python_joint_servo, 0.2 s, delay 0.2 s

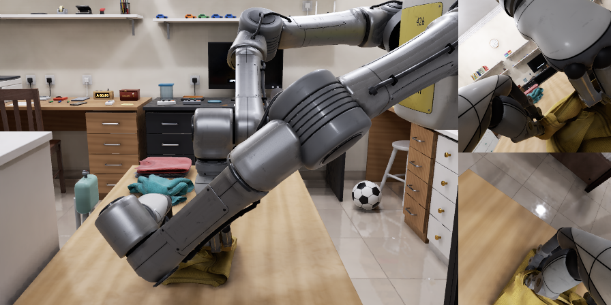R joints 94 3 -106 77 97 -54 3, 540 154 837, -3 -55 -83, 4 83 -55, 0, tips 17 44 133, 25 59 135, 7 61 135, -11 55 131. L joints 62 43 -104 54 11 64 50, 659 148 837, -3 -55 -83, 4 83 -55, 0, tips 17 -43 135, 26 -56 136, 6 -53 136, -11 -52 132. Torso joints 754. Base. Camera 514 1005 1222, 2 -97 -24, -100 -2 0
right.servo_j([1.641, 0.047, -1.847, 1.341, 1.698, -0.937, 0.050])
right.gripper.move(0.000)
right.move_thumb(0.017, 0.044, 0.133)
right.move_index(0.025, 0.059, 0.135)
right.move_middle(0.007, 0.061, 0.135)
right.move_ring(-0.011, 0.055, 0.131)
left.servo_j([1.081, 0.756, -1.822, 0.943, 0.185, 1.116, 0.866])
left.gripper.move(0.000)
left.move_thumb(0.017, -0.043, 0.135)
left.move_index(0.026, -0.056, 0.136)
left.move_middle(0.006, -0.053, 0.136)
left.move_ring(-0.011, -0.052, 0.132)
torso.move(0.754)
base.move(0.000, 0.000, 0.000)

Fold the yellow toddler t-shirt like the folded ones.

right.servo_j([1.595, -0.034, -1.850, 1.218, 1.699, -0.979, 0.011])
right.move_thumb(0.019, 0.055, 0.129)
right.move_index(0.024, 0.052, 0.132)
right.move_middle(0.006, 0.058, 0.134)
right.move_ring(-0.011, 0.056, 0.131)
left.servo_j([1.029, 0.694, -1.827, 0.791, 0.216, 1.224, 0.828])
left.move_thumb(0.020, -0.062, 0.129)
left.move_index(0.023, -0.044, 0.133)
left.move_middle(0.006, -0.047, 0.133)
torso.move(0.755)
